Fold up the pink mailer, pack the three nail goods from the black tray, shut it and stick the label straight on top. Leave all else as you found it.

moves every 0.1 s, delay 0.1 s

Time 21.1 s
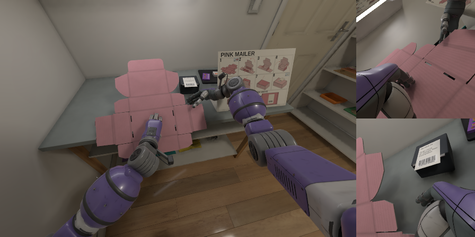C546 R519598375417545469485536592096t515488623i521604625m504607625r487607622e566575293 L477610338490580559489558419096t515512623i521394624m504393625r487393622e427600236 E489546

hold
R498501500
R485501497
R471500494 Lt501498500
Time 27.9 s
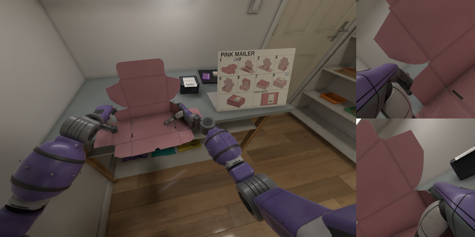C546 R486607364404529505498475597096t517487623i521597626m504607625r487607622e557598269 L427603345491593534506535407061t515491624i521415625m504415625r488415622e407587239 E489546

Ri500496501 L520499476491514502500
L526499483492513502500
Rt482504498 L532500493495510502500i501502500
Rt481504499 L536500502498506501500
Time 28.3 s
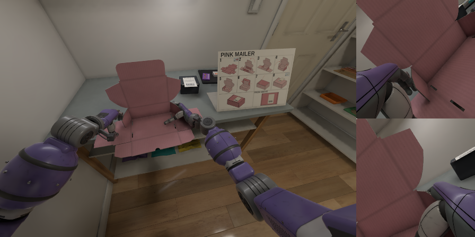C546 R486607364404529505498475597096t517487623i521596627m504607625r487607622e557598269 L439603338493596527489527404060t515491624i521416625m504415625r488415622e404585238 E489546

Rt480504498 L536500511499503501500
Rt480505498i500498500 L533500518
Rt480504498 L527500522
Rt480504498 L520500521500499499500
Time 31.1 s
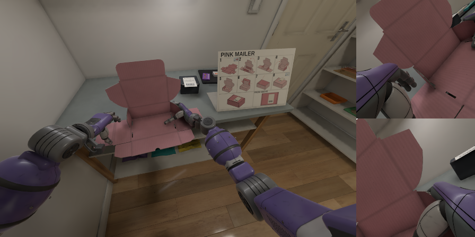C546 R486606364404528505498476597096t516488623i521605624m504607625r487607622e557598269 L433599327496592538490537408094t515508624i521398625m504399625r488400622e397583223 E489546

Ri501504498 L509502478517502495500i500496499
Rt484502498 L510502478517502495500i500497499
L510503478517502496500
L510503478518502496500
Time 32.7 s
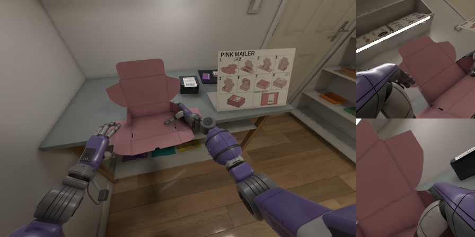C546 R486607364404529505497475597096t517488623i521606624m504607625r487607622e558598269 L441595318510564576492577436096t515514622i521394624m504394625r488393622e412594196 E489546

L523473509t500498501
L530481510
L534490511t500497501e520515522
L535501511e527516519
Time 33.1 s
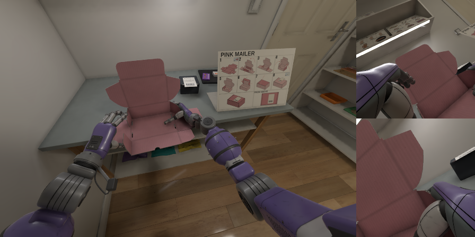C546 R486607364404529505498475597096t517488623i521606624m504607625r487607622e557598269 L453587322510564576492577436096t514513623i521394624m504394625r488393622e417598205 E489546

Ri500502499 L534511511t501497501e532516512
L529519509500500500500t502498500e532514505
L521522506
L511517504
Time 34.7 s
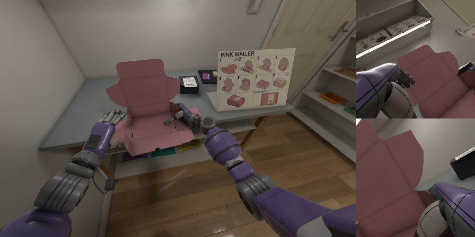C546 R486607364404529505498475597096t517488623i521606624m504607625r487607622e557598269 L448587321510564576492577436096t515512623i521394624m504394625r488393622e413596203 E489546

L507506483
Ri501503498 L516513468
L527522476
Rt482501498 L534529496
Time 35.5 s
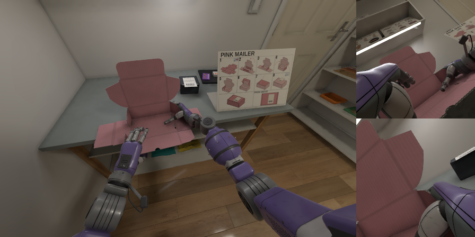C546 R486607364404529505497475597096t517488623i521607624m504607625r487607622e557598269 L472607316509564576492577437096t515512623i521394624m504394625r488393622e442604193 E489546

Rt482501498i501504498 L513514520
Rt481501498i501504498 L503503520
Ri501504498 L498487513
Rt482501498i501504498 L498475505e484500513
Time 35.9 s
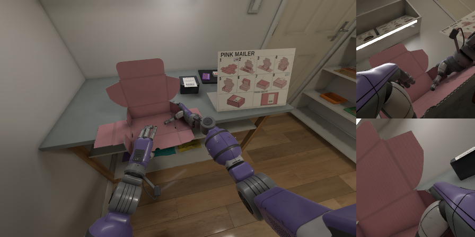C546 R486607364404529505497475597096t517488623i521608623m504607625r487607622e557598269 L474606323509564576492577436096t516513623i521394624m504394625r488393622e445606200 E489546

L499469503e483500514
Rt481502497 L498468507e485500518
Rt481501497 L497470512t499496501e486500524
Rt480501497 L496472516t498494502
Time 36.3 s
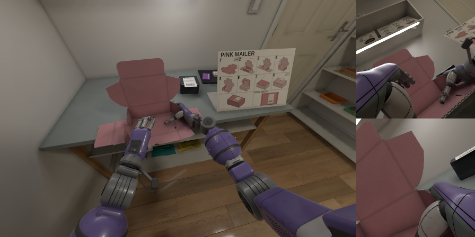C546 R486607364404528505498475597096t517488623i521608623m504607625r487607622e557598269 L473594325509564576492577436096t516517621i521394624m504394625r488393622e439606208 E489546

L494477520t498493502
L494481522t498492503
Ri501502499 L493486523
Rt479502497 L494492520t498491503
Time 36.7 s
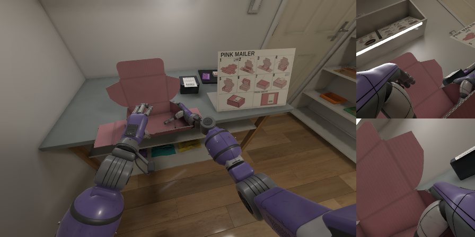C546 R486607364404528505498475597096t517488623i521608623m504607625r487607622e557598269 L471586333510564576492577436096t516516622i521394624m504394625r488393622e435606220 E489546

L496496513t498490503
L499499504t497489503
L503506487
L507513474t498491502
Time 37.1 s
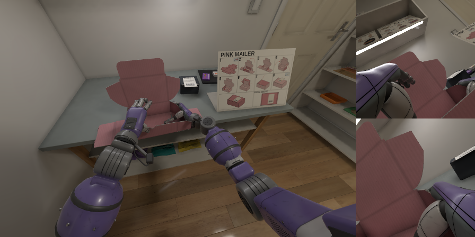C546 R486607364404528505498476597096t517489623i521608623m504607625r487607622e557598269 L471586334510564576492577436096t515510623i521394624m504394625r488393622e435605221 E489546

Ri501501499 L508522471
Ri501501499 L508527475t499497501
Ri501501499 L505520485t499500500
Lt501505499
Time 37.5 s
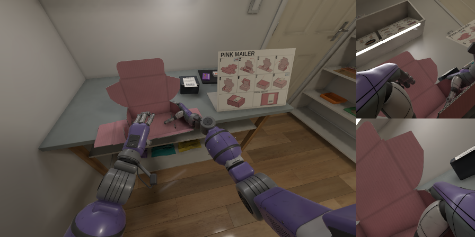C546 R486607364404528505498476597096t516489623i521608623m504607625r487607622e557598269 L474594324509564576492577437096t513506625i521394624m504394625r488393622e439607207 E489546

Lt502506498
hold
L498500497t501503499
R499508497503498501500 L491494482
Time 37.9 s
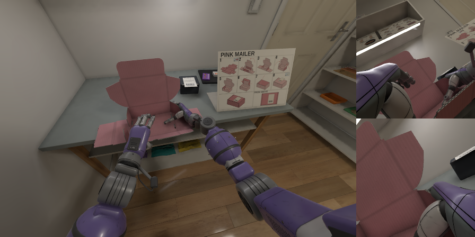C546 R486607364404528505498476597096t516489623i521608623m504607625r487607622e557598269 L473594323510564576492577436096t515511623i521394624m504394625r488393622e439606206 E489546

R499508496503497501500 L482490467500498499500
R499508495504496501500 L472499467499494496500
R499508495504495500500t481500496 L464513476499490493500
R499509496 L459524483499487492500
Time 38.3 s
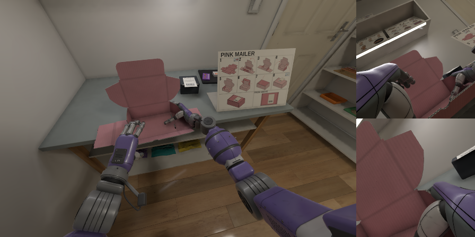C546 R486606363404528502494476597096t516490624i520608623m504607625r487607622e557598270 L462594311507564576501576436096t515512623i521394624m504394625r488393622e438603190 E489546

Ri502500499 L457528487499486491500
Rt479499496 L456530489498485491500
Rt481498496 L454531488498484491500
Rt482498496 L455532488498484491500
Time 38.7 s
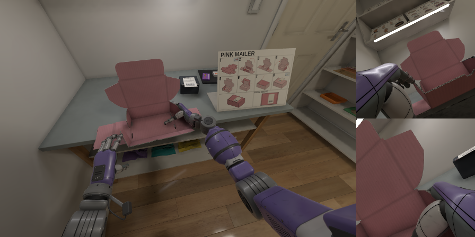C546 R486606363404528501494475597096t516490624i521608623m504607625r487607622e557598270 L443605305500565576525574437096t515512623i521391623m504394625r488393622e449600179 E489546

Rt483497496 L456534490498485491500i500504502
Ri502500499 L459533495498487492500
Rt483497496 L464533499498490494500
Rt484497496 L472530507499495497500
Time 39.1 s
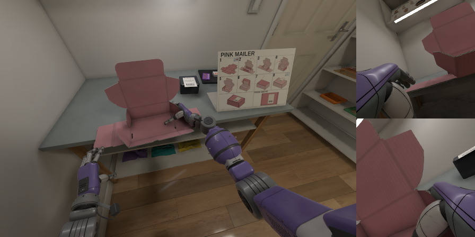C546 R486607363404528501494475597096t516490624i521608623m504607625r487607622e557598270 L426619302494567574544568442096t515512623i521395624m504394625r488393622e455601180 E489546

Rt485496496 L479525514500498499500
Rt487496496 L486514519i500499500
R500508497503498501500t489495497 L492502519
Rt490495497 L499486513499500498500
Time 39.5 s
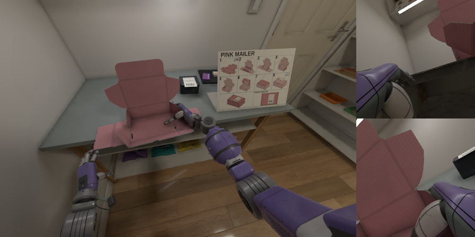C546 R486607363404529501494475597096t517490623i522607624m504607625r487607622e557598270 L419626309494567574545568443096t515512623i521394624m504394625r488393622e452604188 E489546

L504473506500500496500
Rt492495497 L507466504501500495500e485498497
Rt493495497 L507467503500500494500e485498498
Rt494495497i501502499 L509468504500500494500e489500502
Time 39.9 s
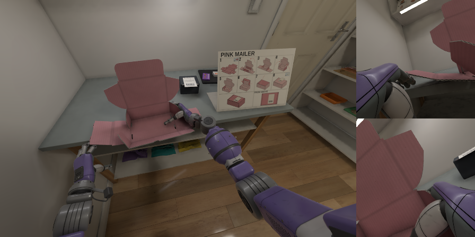C546 R486607363404529501493475597096t518489623i522607624m504607625r487607622e557598270 L422613311498567574550565443096t515512623i521396625m504394625r488393622e446603188 E489546

Rt495495497 L513470506501501494500i500498499e494501506
Rt494495497 L517474507500501493500i500497499e497502509
Rt493495497i500503498 L522475509500501493500e494503511
L523477510500501493500i500495498e489503513
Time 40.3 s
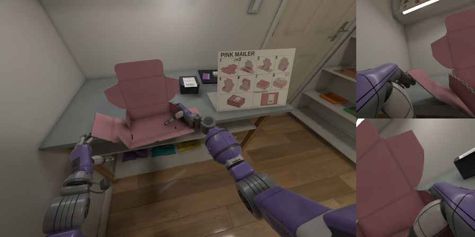C546 R486607363404530501493474596096t519488622i522607624m504607625r487607622e557598270 L430600314507566575557559443096t515512623i521394624m504394625r488393622e444604191 E489546

Rt493496498 L523480509500501494500e487502515
L524487509497501497500e489503517
Ri500503498 L525497510494500500500i501497499e493503520
Ri500503498 L526505511492500503500e497503521
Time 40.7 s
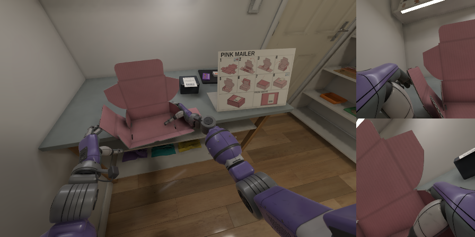C546 R486607363404530501493474596096t519487622i522607624m504607625r487607622e558598270 L439596317510569572559554440096t515512623i520394624m504394625r488393622e441605199 E489546

Ri500503498 L524506511492500504500e503504522
Ri500503498 L515498513493502503500
Rt493497498i500503498 L506488517495503502500i501501500
L500484521496504501500
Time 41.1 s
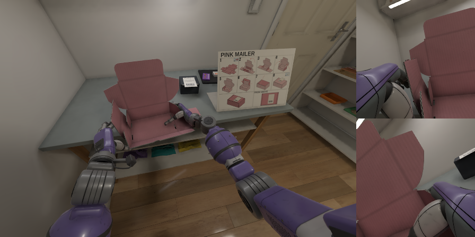C546 R486607363404530501493474596096t519487622i521607624m504607625r487607622e558598270 L445595322507576565555551434096t510513622i521392623m504394625r488393622e439607209 E489546

Rt493498499 L499484525496505501500t507499501i501501500
L498487527496506501500t509498502
Ri501503498 L497490527496506502500t511496502i501501501
L498493518t512494503
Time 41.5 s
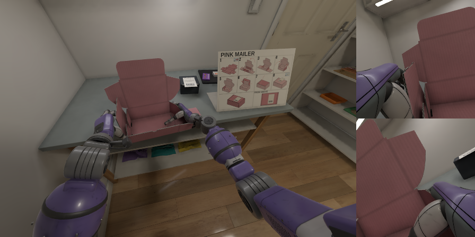C546 R486607363404529501493475596096t520488623i521609623m504607625r487607622e558598270 L444590333510581558547548426096t509518620i521393624m504394625r488393622e433604224 E489546

Rt492499499 L500497508500501500500t513491504
Rt493499499 Lt514490504
Ri501501499 Lt514490504i500501500
Lt514490504
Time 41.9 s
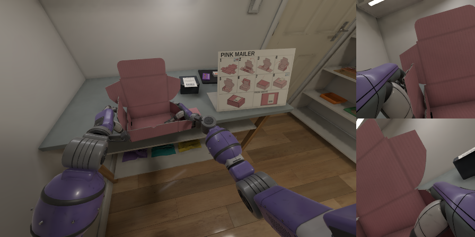C546 R486607363404530501493475596096t519488623i521609623m504607625r487607622e558598270 L444589333511581558546547425096t519515622i521394624m504394625r488393622e431604226 E489546

Rt493499499i502500500 L501499502t508490503i500501500
Rt493499499 Lt505490503
Rt494500499i502499500 Lt503490503
Lt501490503
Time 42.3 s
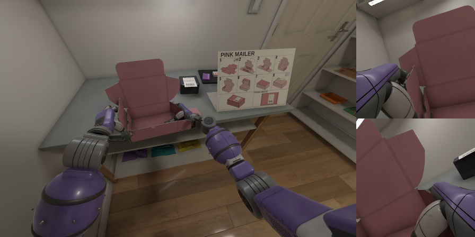C546 R486607363405530501493474596096t519489623i521609623m504607625r487607622e558598270 L445589333511581558547547425096t521513623i521394624m504394625r488393622e432604226 E489546

Rt494501499i501499500 Lt500490503
Rt494502500i501498500 Lt500491503i501501500
Rt494503500 Lt499491503i501502501
Lt498491502i501504501
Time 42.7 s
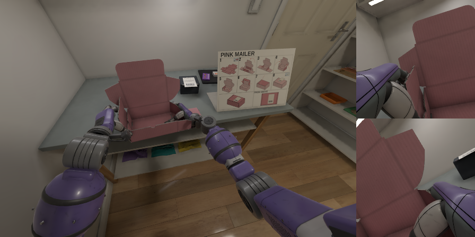C546 R486607363405530501493474596096t519489622i521608623m504607625r487607622e558598270 L445589333511581558547547425096t519513623i521395624m504394625r488393622e432604226 E489546

Rt494503500 Li501505501
Ri501499500 Lt498491503i500505501
Lt498491503i500506502
Lt497491503i500507502
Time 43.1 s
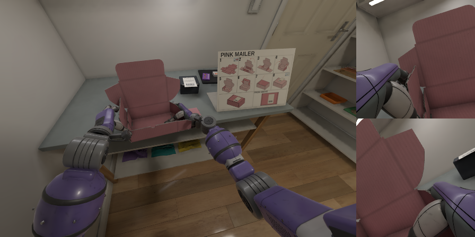C546 R486607363404530501493474596096t519491623i521608623m504607625r487607622e557598270 L445589333511581558547547425096t517512623i521399625m504394625r488393622e432604227 E489546

Li500507502
Ri501499500 Li500504501
Lt498491502
L499500502500501501500t498491502
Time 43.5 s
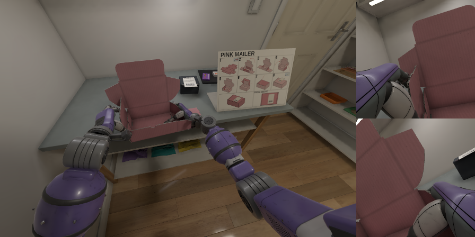C546 R486607363404530501493474596096t518491623i521608623m504607625r487607622e557598270 L445589333511581558547547425096t516512623i521404627m504394625r488393622e432604227 E489546

L503500502498503507500t497491502i500501500
L507499503496506513500i501500500
L510499503495508516500
L511499502495509517500t498494501i500501500
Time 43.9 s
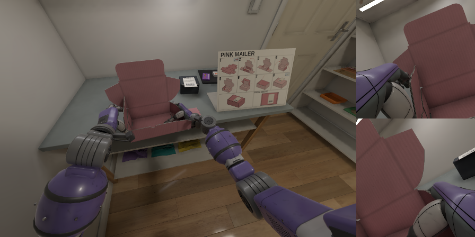C546 R486607363404530501493474596096t518491623i521608623m504607625r487607622e557598270 L447589333502585553534549420096t515509624i520403626m504394625r488393622e430603230 E489546

L510500503493509517500i501500500
L510501505492509516500t499497501e487490520
L510502506491510516500t499498501i502501501
L510503505490510515500t500499501
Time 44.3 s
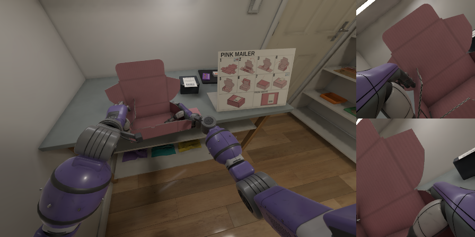C546 R486607363405530501493474596096t519491623i521607623m504607625r487607622e558598270 L451589334486589543510545411096t514509624i519402627m504394625r488393622e425599238 E489546

L509505506488509513500t500499500i503500500
L508507506486509510500t501500500
L508508506485509509500t501500500i503498499
L507507506485509508500t501500500i502497499
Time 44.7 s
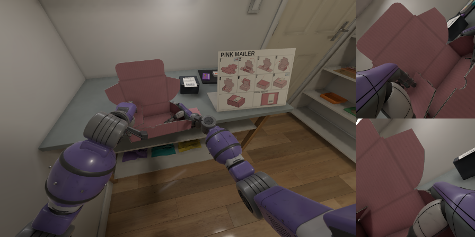C546 R486607363405530501493474596096t519491623i521607623m504607625r487607622e558598270 L454592335476593530494529404096t514511623i521402626m504394625r488393622e425594248 E489546

L504505504491506505500t501500500
Ri502499500 Li501501500
Li501501500
Lt501498501
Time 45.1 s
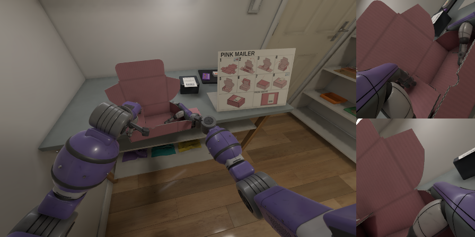C546 R486607363405530501493474596096t519491623i522607624m504607625r487607622e558598270 L455593336474593524488521403096t515513623i522400625m504394625r488393622e425592252 E489546

Li500502501
L500501501499500500500t501497501i500503501
L499501500499501501500t500495501i500505501m500501500r500501500
Ri501500500 L498500495498506505500t500495501i500505501
L496499491498512509500i499506501
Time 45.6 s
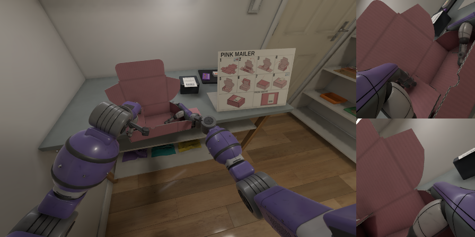C546 R486607363405530501493474596096t518491623i522607624m504607625r487607622e558598270 L454592335472593523484520403096t517512623i522402626m504394625r488394622e424592251 E489546

Ri500500499 L493500494500515511500t499496501
L492501499502516510500t498493502i500504501m500503500r500502500
L493502503503515507500t498495502i500498500m500505500r500504500
L495502504503513505500t499497501i500497499m500505500r500504500
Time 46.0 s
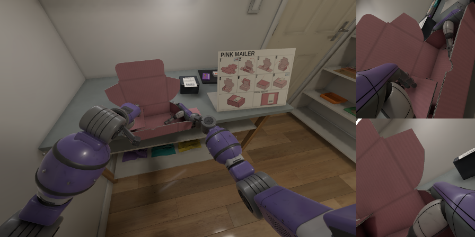C546 R486607363405530501493474596096t518491623i521608623m504607625r487607622e558598270 L452592334465588532463518409093t516508624i521404626m504396625r488395622e415589248 E489546

L496501505503511504500t500494501i500498499m500499500r500507500
L496501505503510503500t500488502i500504501m500500501
L497501505503510502500t500476502i500512502m500504501r500505500
L497501505503510502500t501465499i500520502m500510501
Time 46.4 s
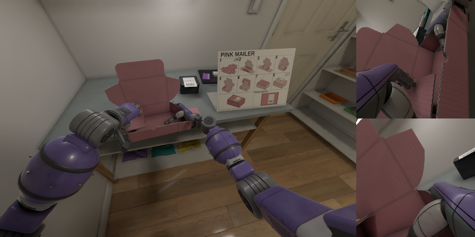C546 R486607363405530501493474596096t519491623i521607623m504607625r487607622e558598270 L450592336466585541448520417083t515499626i520404626m504398626r488403622e410587244 E489546

L497502506504510501500t501468496i500519500m500510500
L498502506504510501500t502476495i500515499m500508500r500502500
L499501506505511500500t504473491i500521495m500516498r500505500
L501501506505512500500t504471490i501523494m500522497r500510500
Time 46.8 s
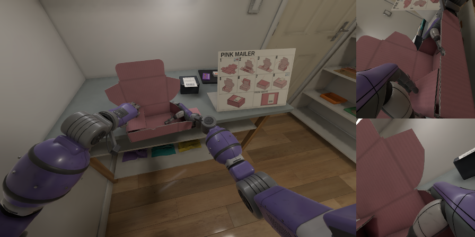C546 R486607363405530501493474596096t519491623i521607623m504607625r487607622e558598270 L449592338471581551436523427047t513478625i520422627m504409626r488405622e405584241 E489546

L501502507504512500500t503481494i501514496m500516498r500514500
Ri502499500 L502502508504512500500t502488496i501504499m500506499r500514500
Ri502499500 L502502509504514500500t502495498i500496501m500497501r500507500
Rt497500500 L501503511503517500500t502506500i500486502m500492501r500499500
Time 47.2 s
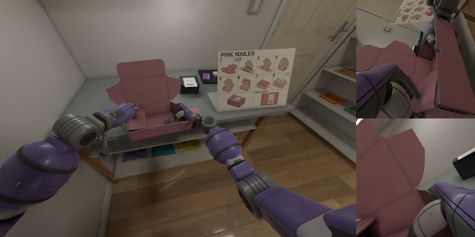C546 R486607364404529502494474596096t518492623i520609623m504607625r487607622e558598270 L449592341482577561422527443030t514476624i521436623m504427624r488421622e399580239 E489546

Rt494500499i502498500 L499504513502519499500t501513501i500480502m500489501r500494500
L497504513502520499500t501513501i501483501
Ri502498500 L495503513502520499500t501511500i501488500
Rt494501500 L495503512501518500500t501505500i501493500
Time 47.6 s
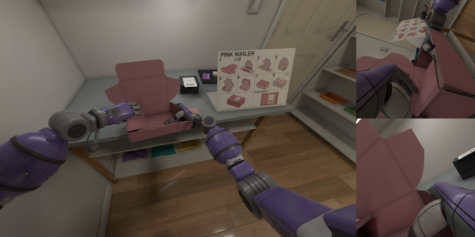C546 R486607363405530501493474596096t519491623i522607624m504607625r487607622e558598270 L448593345498575566411529465058t515489625i521416625m504416625r488416622e393570242 E489546

Ri501500499 L499510508499512506500t500501500
L503517505496506513500t500495500i500502500m500503500r500503500
Ri501501499 L503518502496502512500t500494500i500505500m500505500r500505500
L500515501497501508500i500506500
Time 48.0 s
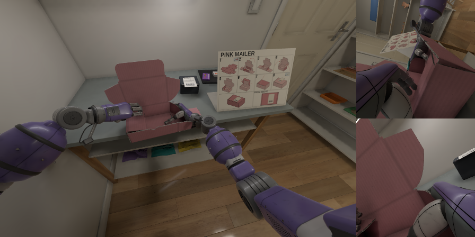C546 R486607363405530501493474596096t518491623i522606624m504607625r487607622e558598270 L448598348499577564404516478058t515489624i521413625m504418625r488418622e395568248 E489546

L498513500498500504500t500501500i500501500m500500501r500504500
Ri500502499 L498512500499500503500t500494499i500504500m499500500
L498510500499501503500m499500500
L498508500499501504500t500493499i501505500m500502499r500502500
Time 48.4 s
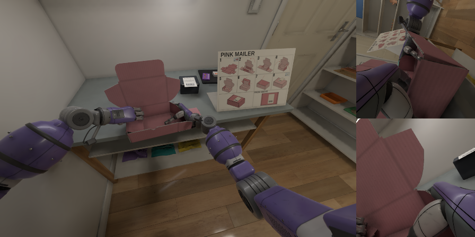C546 R486607363405530501493474596096t518491623i522607624m504607625r487607622e558598270 L448603348495578563403512479053t515486624i520416625m504419625r488421622e395569248 E489546

L498505500499501504500t500494500i501505500m500504500r500503500
Ri500502499 L497505500499501504500i501505500r500503500
L497505500499501504500t500495500i500505500m500503500r500503500
L497505500499501504500t500494500i500506500m500504500r500504500
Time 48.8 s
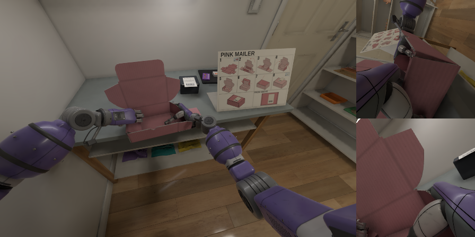C546 R486607363405530501493474596096t518491623i521607624m504607625r487607622e558598270 L446605347492578562402505480042t515479624i521421625m504423625r488424622e395569249 E489546

L497504500499500504500t500493499i500506500m500504500
Ri501502499 L497503500499499503500t501492499i500507500m500504500r500504500
L498502501499498502500t501491498i500508499m500505499r500504500
L498502501499497501500t501491498i500508499m500505499
